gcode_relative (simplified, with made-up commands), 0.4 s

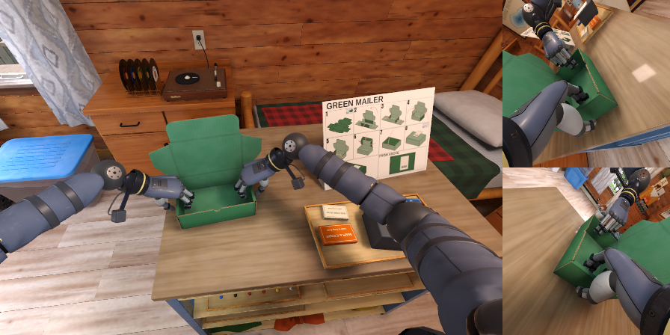R 569 -114 49, 14 8 -99, 1 100 8, 30, tips 15 24 125, 24 69 125, 6 69 125, -10 40 66, -22 39 59. L 566 113 49, 14 -9 -99, -1 100 -9, 30, tips 15 -24 124, 24 -69 125, 7 -69 125, -10 -40 66, -22 -39 59. Base. Head -12 46. Camera 129 -17 633, 68 -15 -72, -22 -98 0

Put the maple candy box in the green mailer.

T1 G91 G1 X-0.8 Y-4.4 Z49.5 A0.9 B-0.1 C0.0 S30.4
T2 G91 G1 X-4.5 Y25.6 Z64.5 A-2.7 B-1.4 C3.9 S29.5
